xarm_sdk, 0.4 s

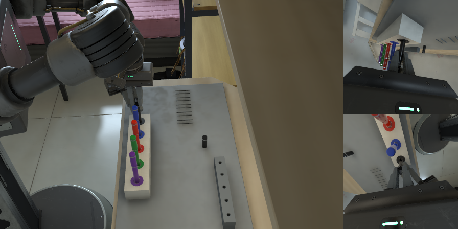R 441 -143 1035, 0 0 -100, -96 28 0, 11. L 439 -131 994, 20 -85 -48, 97 23 0, 12. Base. Camera 382 -942 1742, 14 70 -70, 97 -24 -4
right.set_servo_cartesian([440.8, -142.5, 1035.0, -179.9, -0.2, -106.3])
right.set_gripper_position(84)
left.set_servo_cartesian([438.5, -131.4, 993.5, 179.6, 61.1, 103.1])
left.set_gripper_position(89)
base.move(0.0, 0.0, 0.0)

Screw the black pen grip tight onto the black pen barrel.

right.set_servo_cartesian([440.7, -142.2, 1034.8, -180.0, 0.0, -149.6])
right.set_gripper_position(0)
left.set_servo_cartesian([438.2, -132.4, 993.3, 179.6, 61.0, 103.0])
left.set_gripper_position(3)
